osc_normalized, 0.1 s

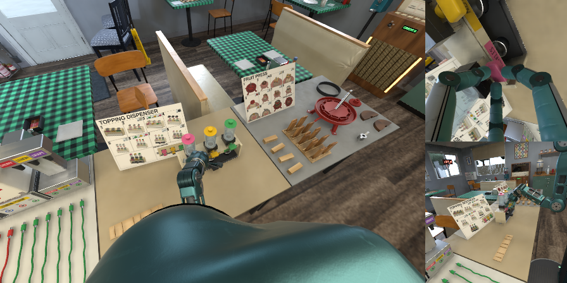R 458 -108 157, 49 0 -87, -44 86 -25, 19, tips 0 -18 152, 15 9 153, -15 9 152. Base. Head -25 55. Camera 95 -31 848, 52 -24 -82, -42 -91 0

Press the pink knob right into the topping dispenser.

[0.002, -0.001, 0.000, 0.000, 0.000, 0.000, 0.74, 0.000, 0.000, 0.000, 0.000, 0.000, 0.000, 0.000, 0.000, 0.000, 0.000, 0.000, 0.000, 0.000, 0.000]
